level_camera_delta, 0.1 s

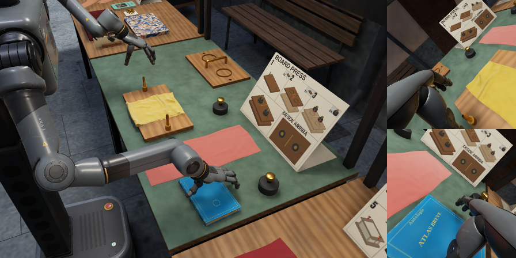R 51 869 701, -6 100 -2, 89 6 44, 96, tips 17 -37 106, 32 130 106, 6 131 107, -20 130 104. L -247 706 1299, -1 100 0, -99 0 -16, 96, tips 17 13 122, 29 -106 124, 6 -107 125, -18 -107 121. Base. Camera 899, 0 65 76, 100 1 0

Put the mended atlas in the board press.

R498501499t500500499i500500500m500500500r500500500 Lt500500500i500500500m500500500r500500500 B500500500
